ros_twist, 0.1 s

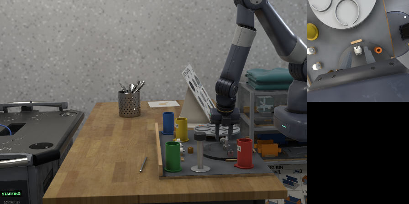R 387 -9 58, -2 -34 -94, -100 4 0, 38. Base. Camera 752 1704 534, -5 -98 -19, -100 6 -3

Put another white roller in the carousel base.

twist: {linear: {x: 0.030, y: 0.008, z: 0.090}, angular: {x: 0.00, y: 0.00, z: 0.11}}
gripper: {position: 0.038}
cmd_vel: {linear: {x: 0.000, y: 0.000}, angular: {z: 0.00}}
